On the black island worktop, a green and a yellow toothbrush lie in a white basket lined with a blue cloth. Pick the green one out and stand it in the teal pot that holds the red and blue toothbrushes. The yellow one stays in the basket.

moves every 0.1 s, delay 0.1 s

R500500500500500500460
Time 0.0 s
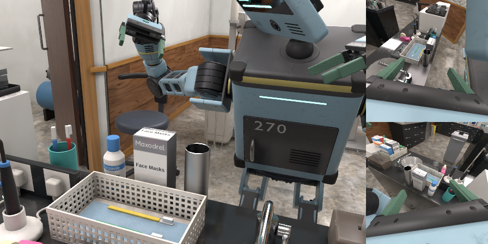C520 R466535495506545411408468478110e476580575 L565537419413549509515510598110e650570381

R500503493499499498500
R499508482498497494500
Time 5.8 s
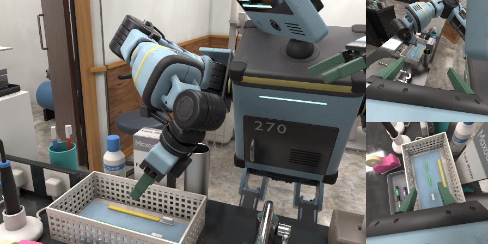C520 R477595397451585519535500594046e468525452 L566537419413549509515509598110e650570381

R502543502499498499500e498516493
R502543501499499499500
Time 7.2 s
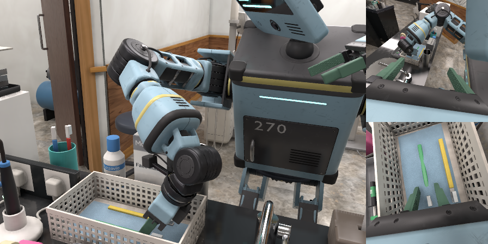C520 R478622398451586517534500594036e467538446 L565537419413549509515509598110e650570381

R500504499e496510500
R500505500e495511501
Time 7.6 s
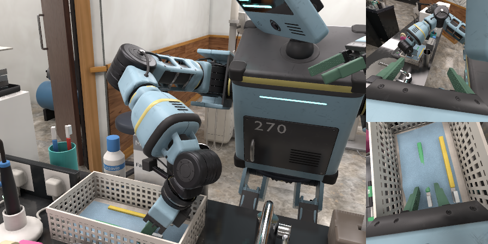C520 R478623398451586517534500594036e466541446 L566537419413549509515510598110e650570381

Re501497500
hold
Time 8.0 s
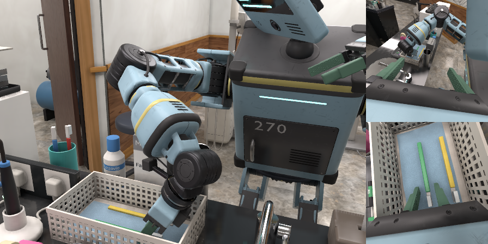C520 R478623398451586517534500594036e466541446 L565537419413549509515509598110e650570381

hold
R500500500
R500499500
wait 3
R500499500500500500464
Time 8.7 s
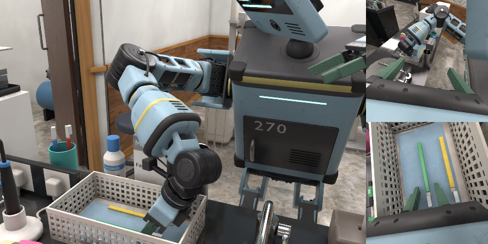C520 R478623398451586517534500594036e466541446 L565537419413549509515509598110e650570381

hold
R500500500
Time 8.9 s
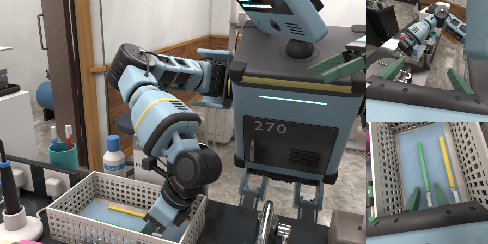C520 R478623398451586517534500594028e466541446 L565537419413549509515509598110e650570381

hold
hold
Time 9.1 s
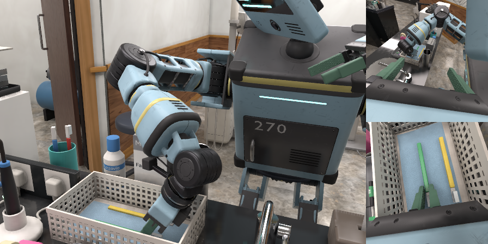C520 R478623398451586517534500594012e466541446 L565537419413549509515509598110e650570381

hold
R500495500
R500486501
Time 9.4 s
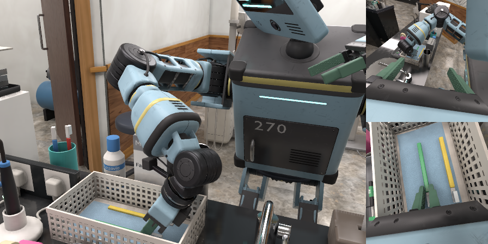C520 R478623398451586517534500594011e466541446 L565537419413549509515509598110e650570381

R499473501
R498462501
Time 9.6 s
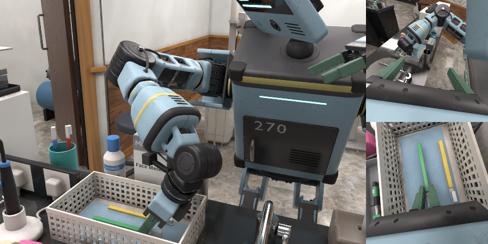C520 R478619398451586517534500594011e466539447 L565537419413549509515509598110e650570381

R494455503498503497500
R489455506495507493500
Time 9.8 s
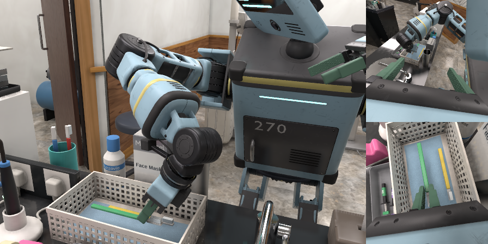C520 R477609398452586517534500594011e465535449 L565537419413549509515509598110e650570381

R484457509493511490500
R482458510493512489500e481485534
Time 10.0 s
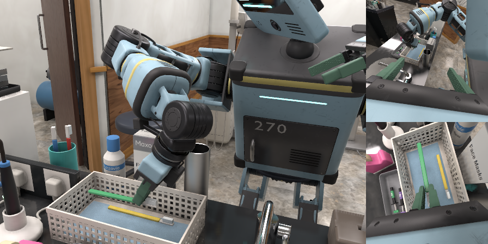C520 R475600400459590516540503592011e462531455 L566537419413549509515509598110e650570381

R481457511493512489500
R480457513494512489500
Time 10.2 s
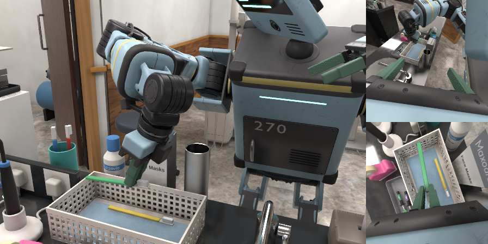C520 R471593402466593514547504588011e457528463 L565537419413549509515509598110e650570381

R478457516493512489500
R476459518493512490500
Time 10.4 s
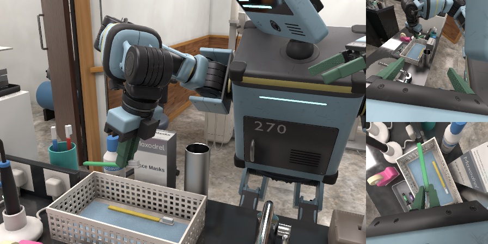C520 R466581405477597511557504582011e454526470 L566537419413549509515509598110e650570381

R475462521493512490500
R475464523493513490500
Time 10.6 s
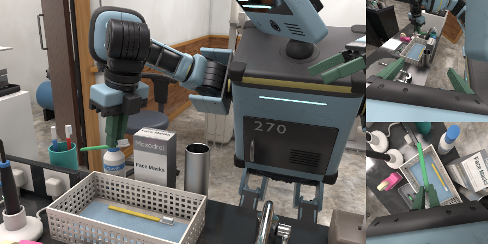C520 R461572409486599507564504577011e450525478 L565537419413549509515509598110e650570381

R473467525492513490500
R472471528491512491500
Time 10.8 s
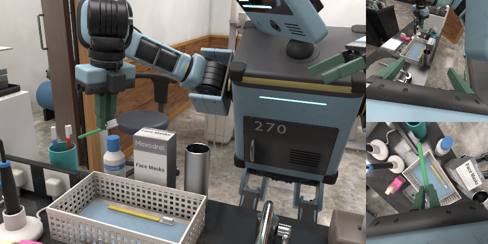C520 R455564415494600503572503570011e447526486 L565537419413549509515509598110e650570381

R470475531490512492500e486518538
R469479533489512492500e486525536
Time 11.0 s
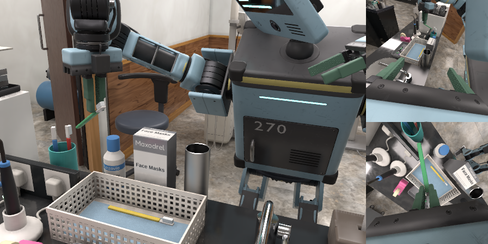C520 R449558421501600495578503563011e444528494 L565537419413549509515509598110e650570381

R468484534489512492500e488530535
R468488535489512493500e491531534
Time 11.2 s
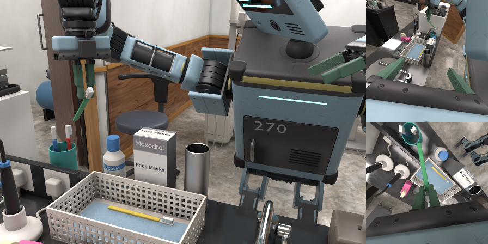C520 R442553429506599486584503555011e441533503 L565537419413549509515509598110e650570381

R468492536488511494500e494530535
R469494536487510495500e497529536
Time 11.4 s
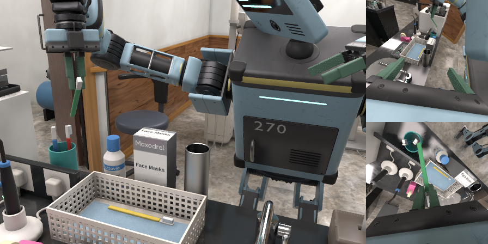C520 R435551436509597477588503547011e439540510 L565537419413549509515509598110e650570381

R471496534487509496500e500525534
R474498530489508497500e502520530
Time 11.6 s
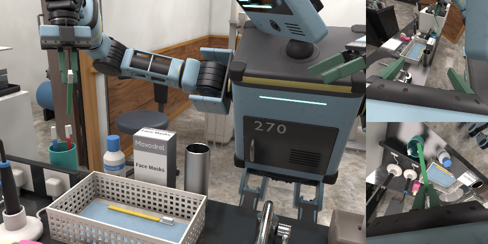C520 R430550442511594469591503542011e439546518 L565537419413549509515509598110e650570381

R479499524491507497500
R483499519492505498500
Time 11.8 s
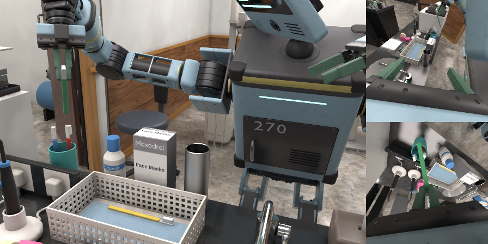C520 R422549451511590458594505534011e439551525 L565537419413549509515509598110e650570381

R489499512495503499500
R495499505
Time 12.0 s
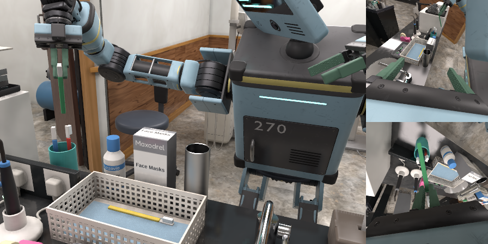C520 R419549455510588453595505531011e440554529 L565537419413549509515509598110e650570381

hold
hold
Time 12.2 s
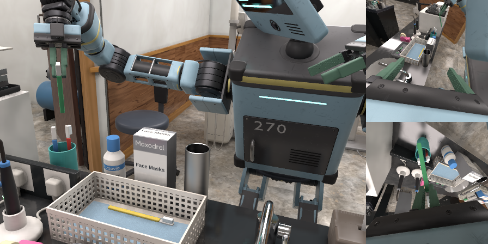C520 R419549455510587452595505530011e440554530 L565537419413549509515509598110e650570381

hold
R500498499495500498500
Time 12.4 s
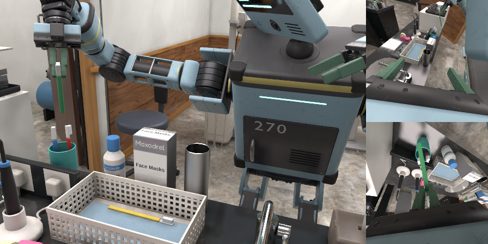C520 R419549455510587452595505530011e440554530 L565537419413549509515509598110e650570381

R500496498490500496500
R499495499486500495500
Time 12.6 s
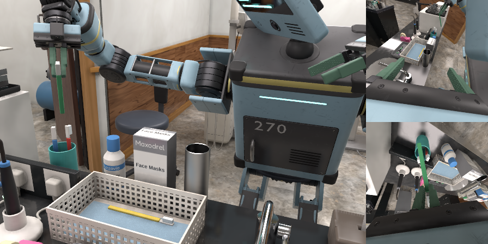C520 R419548455512585448595505530011e440555531 L565537419413549509515509598110e650570381

R498496500484499494500
R498498502483499493500
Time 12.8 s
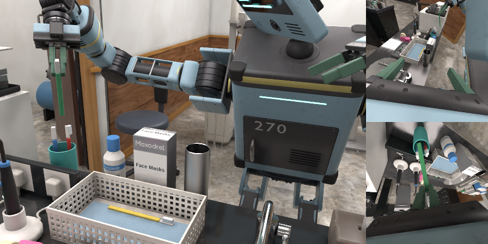C520 R418547455515578439596505529011e441557534 L565537419413549509515509598110e650570381

R497501504483500493500
R497505506483500493500
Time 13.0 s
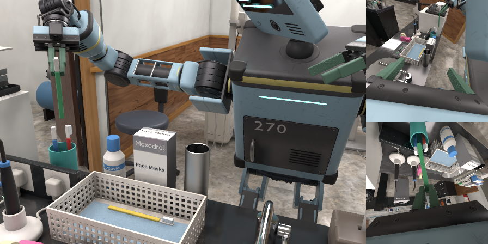C520 R418547455519569430596503529011e442560538 L565537419413549509515509598110e650570381

R496511507482499493500
R496521508483499493500
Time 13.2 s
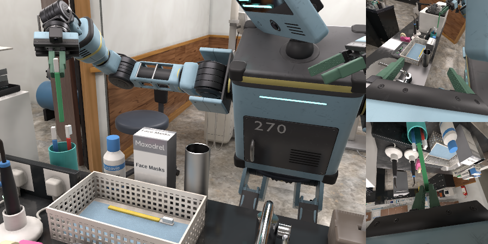C520 R417548457522558422596502529011e445564543 L565537419413549509515509598110e650570381

R497531508485500494500e519516530
R498539503490500496500
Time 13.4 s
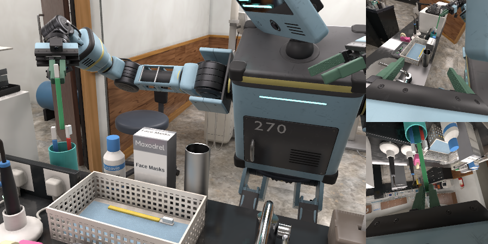C520 R416554458525547415596501529011e448568549 L565537419413549509515509598110e650570381

R500545499
R501548496e509510510
